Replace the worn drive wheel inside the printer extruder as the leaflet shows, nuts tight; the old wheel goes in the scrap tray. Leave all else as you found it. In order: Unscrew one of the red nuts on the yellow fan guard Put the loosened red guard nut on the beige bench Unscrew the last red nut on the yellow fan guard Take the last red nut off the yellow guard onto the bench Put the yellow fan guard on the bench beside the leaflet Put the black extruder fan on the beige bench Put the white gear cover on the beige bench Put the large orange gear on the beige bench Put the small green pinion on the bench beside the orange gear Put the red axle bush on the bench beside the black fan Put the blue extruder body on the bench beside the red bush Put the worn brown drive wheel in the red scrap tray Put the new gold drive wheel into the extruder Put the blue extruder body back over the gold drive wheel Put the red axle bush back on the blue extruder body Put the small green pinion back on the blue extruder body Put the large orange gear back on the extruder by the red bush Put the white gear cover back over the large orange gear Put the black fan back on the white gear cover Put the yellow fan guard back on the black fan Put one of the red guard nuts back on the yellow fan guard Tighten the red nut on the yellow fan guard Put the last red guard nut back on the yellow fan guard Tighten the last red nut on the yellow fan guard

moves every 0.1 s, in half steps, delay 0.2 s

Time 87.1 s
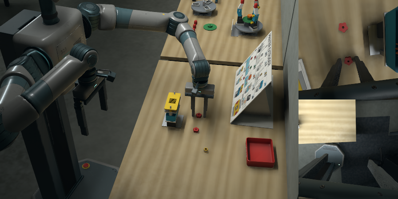C539 R440739527500600500461500408128e381696469 L541825628500600500402500521042e518746707

L499382496
L489376494
L475380493502500502530
L446398486e505448507
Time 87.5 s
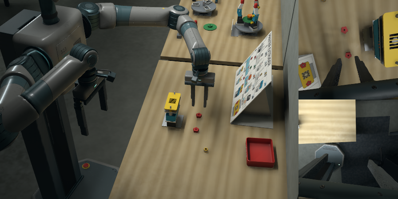C539 R440739527500600500461500408128e381696469 L541806628500600500402501521042e520738708

L418422481e503460503
L393452473e502476498
L383480473e503490497
L389508474e502506490
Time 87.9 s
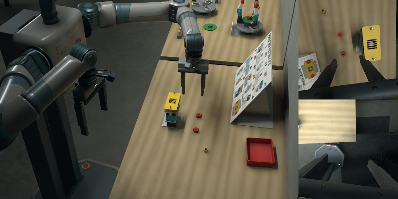C539 R440739527500600500461500408128e381696469 L531789626500600500402500521072e521729708

L405528478
L438536483
L467538491
L489528496
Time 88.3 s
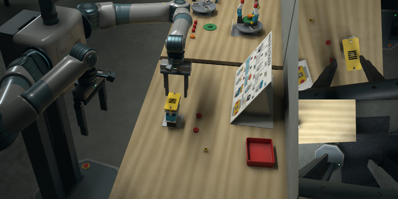C539 R439739527500600500461500408128e381696469 L513789623501600500402500521072e522729705

hold
L501508496500500500500
L501504496
hold
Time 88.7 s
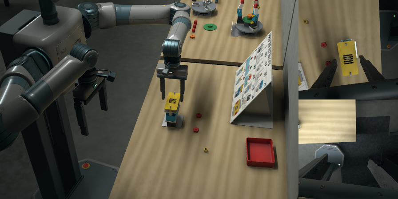C539 R440739527500600500461500408128e381696469 L510793622500600500402500521072e522732703

hold
L501512496
L501520496
L501528496
L501528496
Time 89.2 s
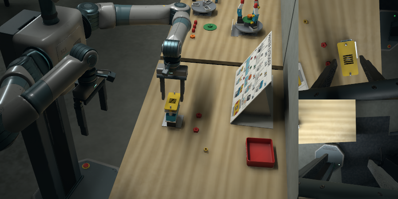C539 R440739527500600500461500408128e381696469 L510794622500600500402500521072e522732703

L502522498
L500512498
hold
hold
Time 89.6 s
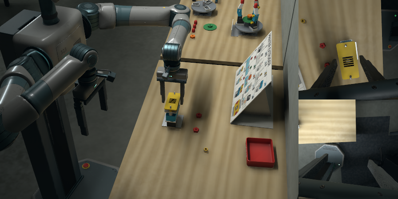C539 R440739527500600500461500408128e381696469 L510798622500600500402500521072e521735703

L501502496500500500471
hold
hold
hold
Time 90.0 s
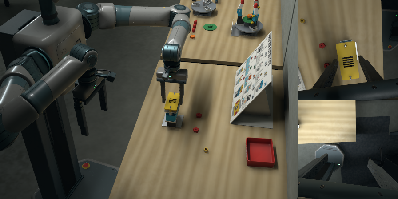C539 R440739527500600500461500408128e381696469 L510798622500600500402500521067e521735703

L502496498
L502482498
L503464497
L501444496
L513436495
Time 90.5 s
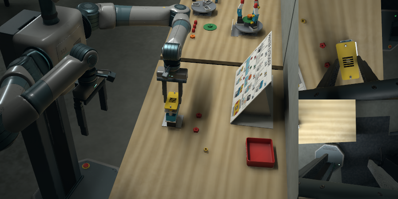C539 R440739527500600500461500408128e381696469 L510797622500600500402500521054e521734704

L533440491
L565456483
L597476478
L620492472
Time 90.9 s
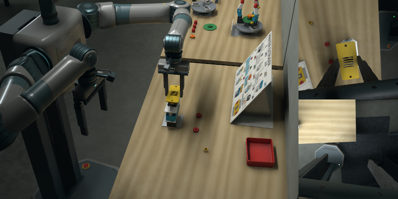C539 R439739527500600500461500408128e381696469 L512787622500600500402500521054e522729703

L633500471e503488484
L635504469
L635510469
L627524472
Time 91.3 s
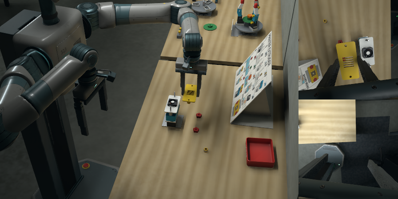C539 R440739527500600500461500408128e381696469 L530784618499600501402499521054e523727699

L612546475
L586568481
L560588486
L537598491
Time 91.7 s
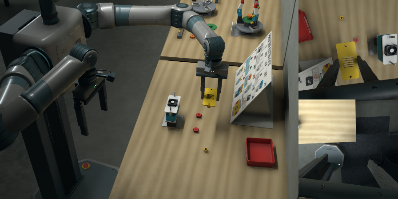C539 R440739527500600500461500408128e381696469 L553788613498600500402498521054e524727690

L518604494e493548505
L507606497e492550507
L502606498e492546507
L500600498
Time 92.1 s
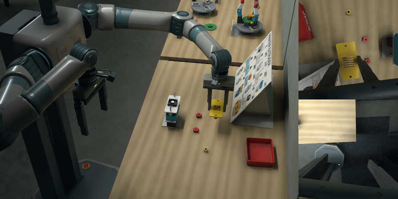C539 R440739527500600500461500408128e381696469 L559804612500600500402499521054e523734686

L500588498
L501570496
L501550496
L500532498
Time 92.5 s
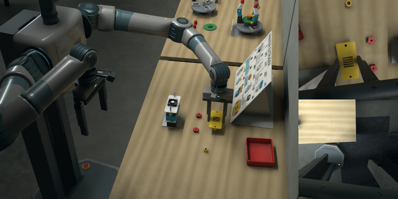C539 R440739527500600500461500408128e381696469 L559820612500600500402500521054e522742685

L500518498
hold
hold
hold
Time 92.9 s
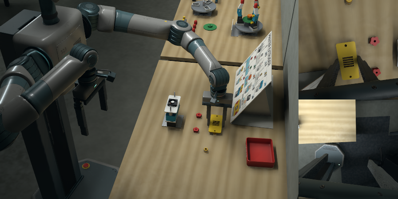C539 R440739527500600500461500408128e381696469 L559825612500600500402500521054e521745684

L500504498500500500517
hold
hold
hold
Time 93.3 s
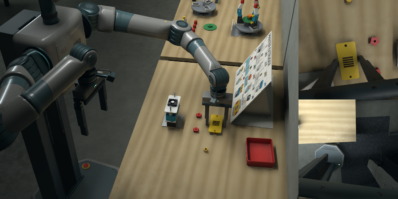C539 R440739527500600500461500408128e381696469 L559825612500600500402500521071e521746684

L501500496
L501490496
L503472497
L503440497
L502410498
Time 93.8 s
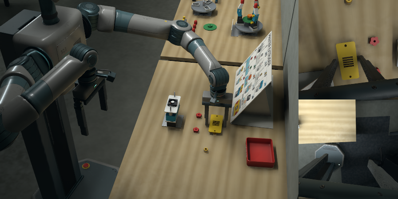C539 R440739527500600500461500408128e381696469 L559824611500600500402500521071e521745684

L500384498
L494372499e512428521
L477372503
L454382506502500502485
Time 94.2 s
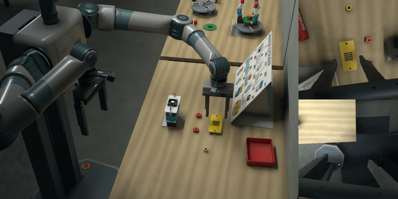C539 R440739527500600500461500408128e381696469 L559809612501600500402501521071e522739686

L421410514
L396440519
L376472525
L367490527
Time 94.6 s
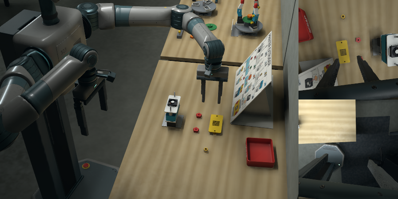C539 R440739527500600500461500408128e381696469 L552791613501600500402501521056e524728690

L364500526e491502560
L364506524
L375518522502500502500
L391530520
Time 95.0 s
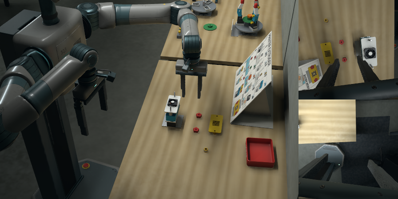C539 R440739527500600500461500408128e381696469 L528787618501600500402501521056e523728699

L428540513
L462540506
L486532499
hold
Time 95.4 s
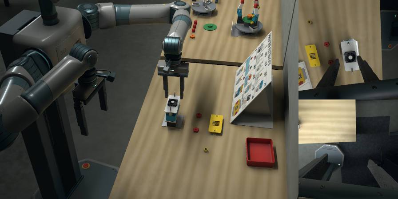C539 R439739527500600500461500408128e381696469 L511791622501600500402501521056e522730703

hold
hold
L500502498
hold
L502504498
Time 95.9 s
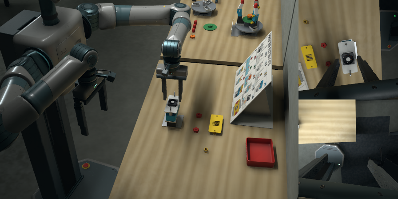C539 R440739527500600500461500408128e381696469 L510794622500600500402500521056e522732703

L500508498
L500516498
L500524498
L502528498
L503524497
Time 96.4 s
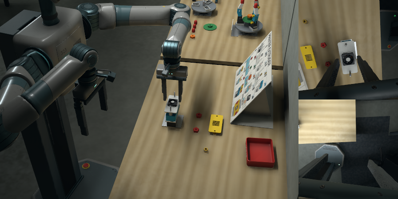C539 R440739527500600500461500408128e381696469 L510795622500600500402500521056e522733703

L503516497
L501510496
hold
hold
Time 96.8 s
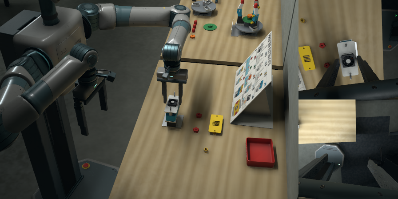C539 R440739527500600500461500408128e381696469 L510798622500600500402500521056e521735703

L500502498500500500471
hold
hold
hold
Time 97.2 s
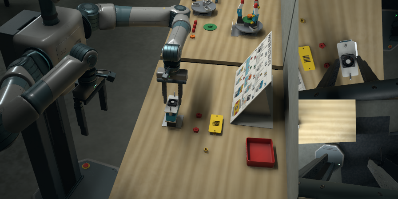C539 R440739527500600500461500408128e381696469 L510799622500600500402500521040e521735703

L503500497
L503490497
L503474497
L500454498
L502438500
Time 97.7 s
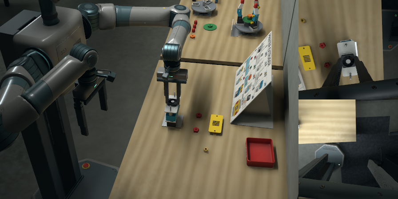C539 R440739527500600500461500408128e381696469 L510798622500600500402500521039e521735704

L514436513
L530446531
L553466558
L573486581e473484599
